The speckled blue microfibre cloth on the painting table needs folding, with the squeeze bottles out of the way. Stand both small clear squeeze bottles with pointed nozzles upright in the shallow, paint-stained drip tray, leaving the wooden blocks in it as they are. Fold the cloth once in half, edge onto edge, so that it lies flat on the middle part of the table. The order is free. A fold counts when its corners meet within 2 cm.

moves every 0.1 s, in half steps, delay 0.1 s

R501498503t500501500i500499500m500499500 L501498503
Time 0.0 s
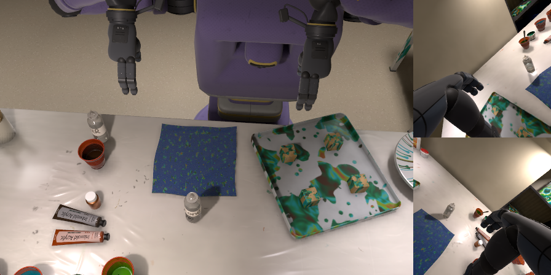C556 R458658403500600500494500400082t517489604i526592607m507592607e406651466 L555659391501600501507499600083t517511604i526408607m507408607e632625415

R491508505500504500500t500511501i500489500m500489500 L510498502
R474526508500512500500t500507502i500495501m500497501 L524498500
R457544511500522500500t500506501i500496500m500496500 L538498499
R443558514500528500500t500504500i500496500m500496500 L547498499
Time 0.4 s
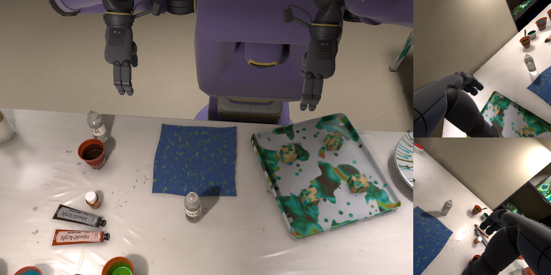C556 R454662403500600500487500401074t517496606i526586607m507586607e405653469 L558659391501600501507499600083t517511604i526408607m507408607e634625415

R434568514499530502500i500497499m500497499 L555498499
R430572514499532502500i500496500m500496500 L562498499
R429572516500532500500t500509501i500494500m500497500 L564496498
R429572516500532500500t501518500i500487500m500493500 L563498498
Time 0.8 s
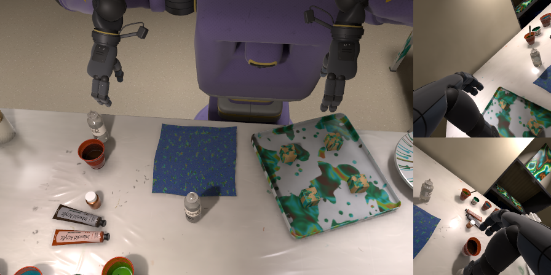C556 R439678406500600500465500406065t517501606i526582607m507582607e403658483 L570659390501600501507499600083t517511604i526408607m507408607e645629419

R432568513499532502500t500498500i500500499m500500499 L555498499e549514529
R437564513499530502500i500503500m500503500 L548498500
R446552513498524499500 L539498500
R460538510498518499500 L529498500
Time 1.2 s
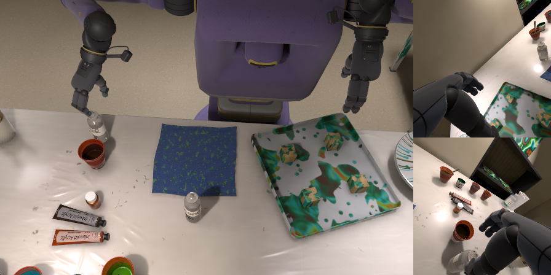C556 R425693409500600500445500417061t517503606i526580607m507580607e403660496 L582659390501600501507499600083t517511604i526408607m507408607e656632425

R477524507500512500500 L520498500
R492508503
hold
R501496503499500502500
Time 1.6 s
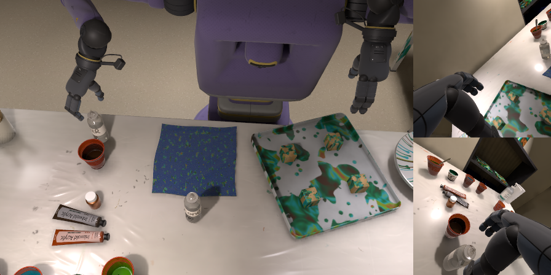C556 R420698410500600500439500421065t517500606i526581607m507581607e403660499 L585659389501600501508499600083t517511604i526408607m507408607e659634427

hold
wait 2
R502496501 L501496503
R504494502 L503494503
hold
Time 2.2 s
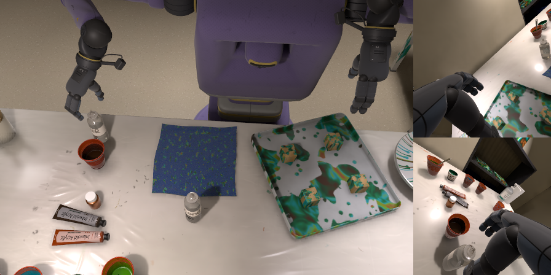C556 R420698410500600500439500421065t517500606i526581607m507581607e403660499 L585659389501600501507499600083t517511604i526408607m507408607e659634427

hold
R501500503
R497522503
R493546501
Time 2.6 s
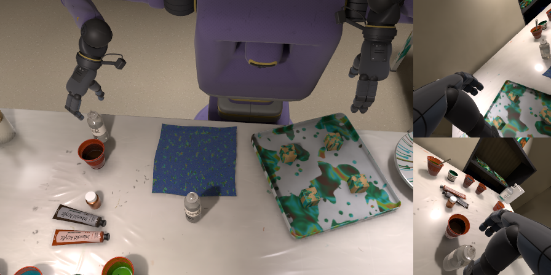C556 R420698410500600500439500421065t517500606i526581607m507581607e403660499 L585658390501600501507499600083t517511604i526408607m507408607e659634427

R493562501
R497568501
R501560503
R502544501
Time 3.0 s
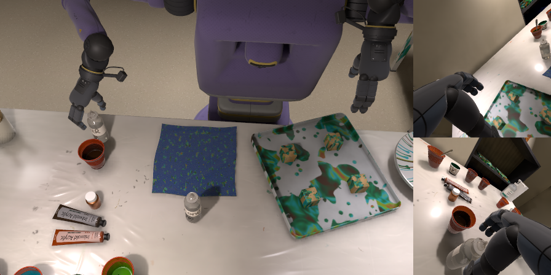C556 R419711410500600500439500421065t517500606i526581607m507581607e403660500 L585658390501600501507499600083t517511604i526408607m507408607e659634427

R502524501
hold
hold
Rt500503500i500496500m500496500
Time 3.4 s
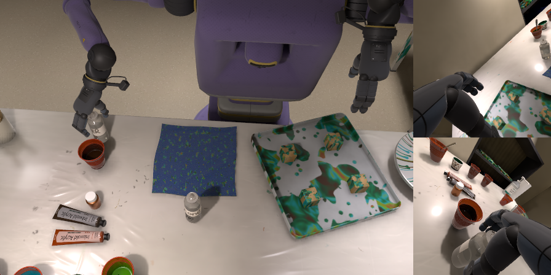C556 R419718410500600500439500421065t517500606i526581607m507581607e403660499 L585658390501600501507499600083t517511604i526408607m507408607e659634427

hold
Rt500503500i500496500m500496500
Rt500503500i500496500m500496500
Rt500503500i500495500m500495500
Rt500503500i500495500m500495500
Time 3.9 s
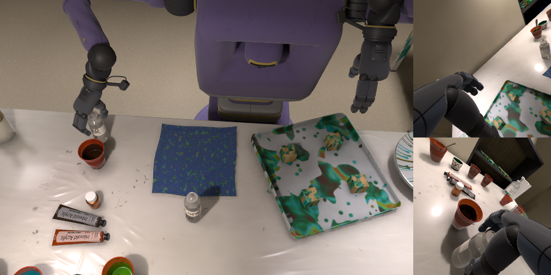C556 R419717410500600500439500421055t517504606i526575607m507575607e403660499 L585658390501600501507499600083t517511604i526408607m507408607e659634427

Rt500503500i500495500m500495500
Rt500503500i500495500m500495500
Rt500503500i500495500m500495500
Rt500503500i500494500m500494500
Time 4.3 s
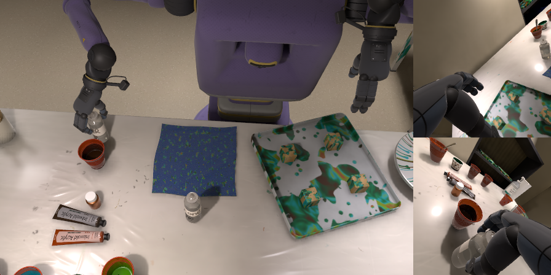C556 R419717410500600500439500421047t517507606i526570607m507570607e403660499 L585658390501600501507499600083t517511604i526408607m507408607e659634427

Rt500503500i500494500m500494500
Rt500504500i500494500m500494500
Ri500494500m500494500
Rt500500499i500499499m500499499
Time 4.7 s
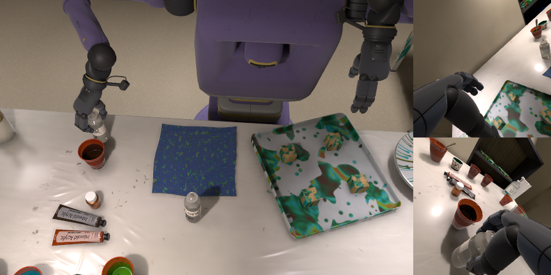C556 R419717410500600500439500421037t517509606i526563607m507563607e403660499 L585658390501600501507499600083t517511604i526408607m507408607e659634427

Rt500504500i500497499m500499499
Rt500509499i500495498m500498499
Rt500512499i500493498m500497499
R501496503
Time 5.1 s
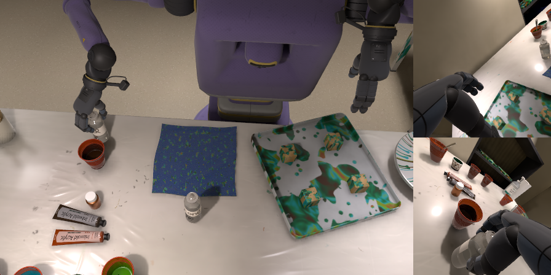C556 R419717410500600500439500421036t517510606i526562607m507562607e403660499 L585658390501600501507499600083t517511604i526408607m507408607e659634427

Rt500511499i500491498m500495499
hold
hold
R501470503e499506502
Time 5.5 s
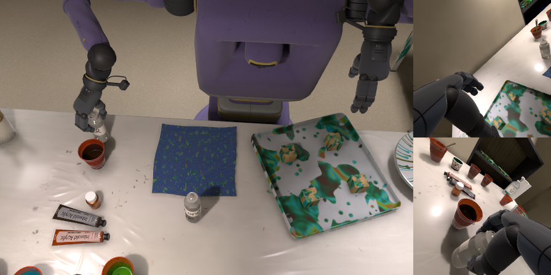C556 R419717410500600500439500421035t517510606i526561607m507561607e403660499 L585658390501600501507499600083t517511604i526408607m507408607e659634427

R504442502e501508498
R515422496500498500500
R529416489500494500500
R559440476500486500500
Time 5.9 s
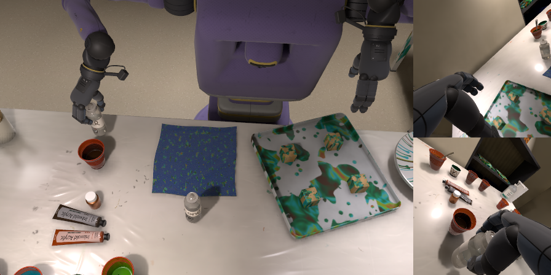C556 R421705409500600500440500420035t517510606i526561607m507561607e403661499 L585658390501600501507499600083t517511604i526408607m507408607e659634427

R587470463500480500500
R599488457500478500500
R601496456500476500500
R599498457500476500500
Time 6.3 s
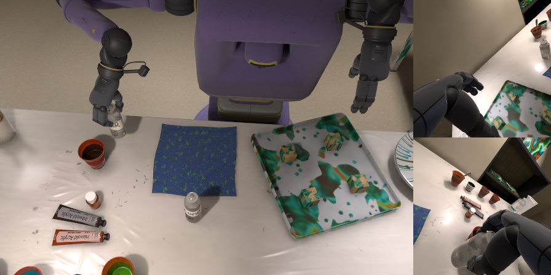C556 R439699401500600500452500412035t517511606i526561607m507561607e403661484 L585658389501600501507499600083t517511604i526408607m507408607e659634427

R599496457500478500500
R599496455500478500500
R599498457499478497500e535500404
R600498458499476497500
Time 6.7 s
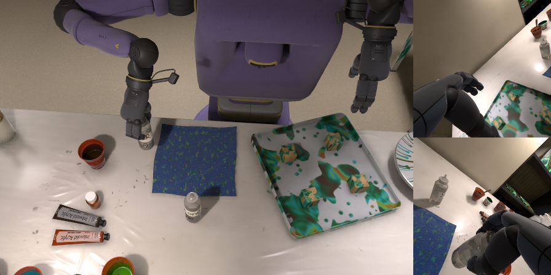C556 R461699391500600500468500405035t517511606i526561607m507561607e407663463 L585658390501600501507499600083t517511604i526408607m507408607e659634427

R599496457500476500500
R599496457500478500500t501512499i500493498
R600496458500478500500
R598496459498476499500e562498427
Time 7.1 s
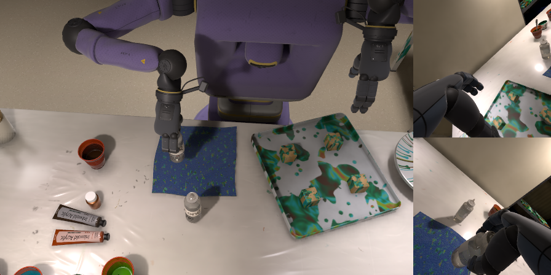C556 R483699381500600500485500401035t517511606i526561607m507561607e417663443 L585658390501600501507499600083t517511604i526408607m507408607e659634427

R598496459498476499500e566496431
R596496458498478499500e570500437
R598498459500478500500e575502442
R600496458500476500500e579502446
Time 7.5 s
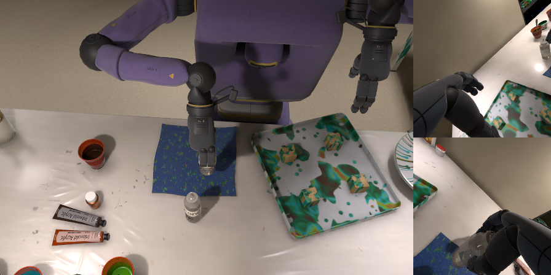C556 R504699371500600500503500400034t517511606i526561607m507561607e431663427 L585658390501600501507499600083t517511604i526408607m507408607e659634427

R599496457498476499500e581502451
R596496458499478497500e583500458
R598496459499478497500
R598496459498476499500
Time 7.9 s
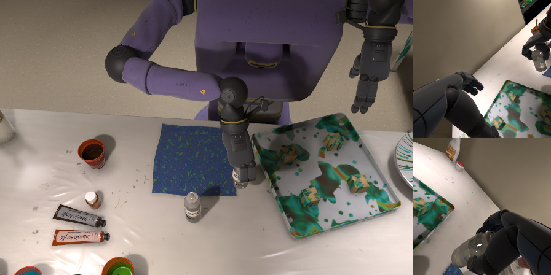C556 R526699361500600500520500402034t517511606i526561607m507561607e449663417 L585658390501600501507499600083t517511604i526408607m507408607e659634427

R598498459500476500500
R596498458500478500500
R596498458499478497500
R590500462499478497500e604496494
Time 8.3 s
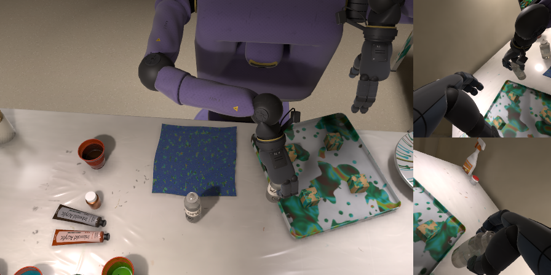C556 R548699352500600501537501407034t517511606i526561607m507561607e470663411 L585658390501600501507499600083t517511604i526408607m507408607e659634427

R584502465498480499500e605484501
R565518472498484499500e592494506
R541548481498490499500e567522508
R518562490e539534507
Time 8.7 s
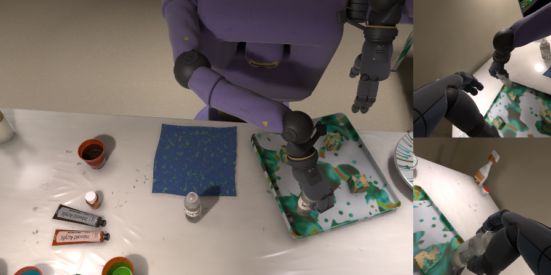C556 R564703344500600500550500413034t517511606i526561607m507561607e491661411 L586658390501600501507499600083t517511604i526408607m507408607e659634427

R503556499
R498532504
hold
R497498503t502511499
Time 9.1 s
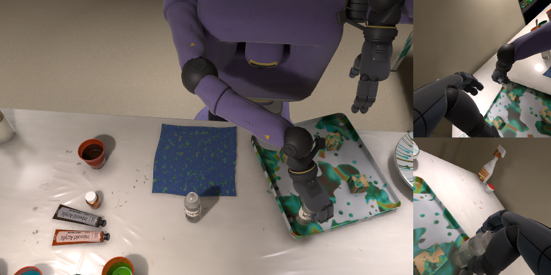C556 R566713343500600500550500414034t517511606i526561607m507561607e496667411 L585658390501600501507499600083t517511604i526408607m507408607e659634427

hold
hold
hold
hold
